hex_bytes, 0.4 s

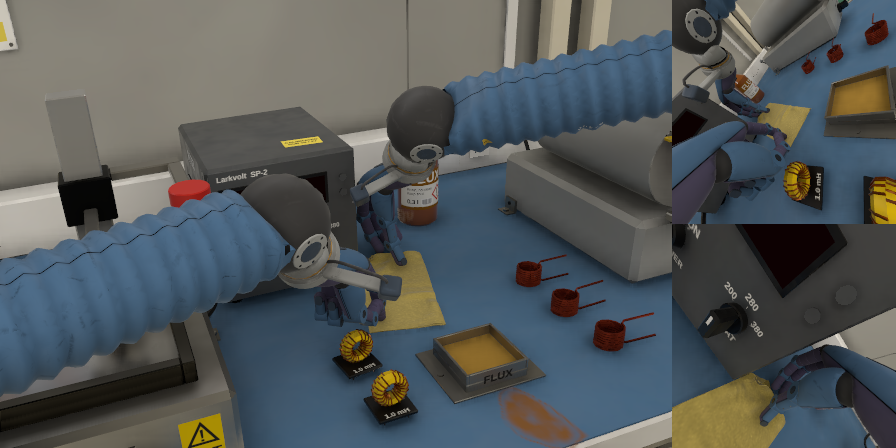R 55 443 845, 12 99 8, -47 -1 88, 28, tips 15 20 145, 23 63 142, 6 63 142, -10 64 137. L -9 454 629, 2 100 5, -33 5 -94, 0, tips 35 -90 107, 29 -118 142, 6 -31 68, -9 -29 62. Camera 463, -2 43 90, 100 5 0

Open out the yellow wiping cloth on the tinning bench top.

80E7F08377FD8097FBC578048127FF8008008008007E38068008008008007FF800800800800FFF8008008007FE7FC80C800800800800800800
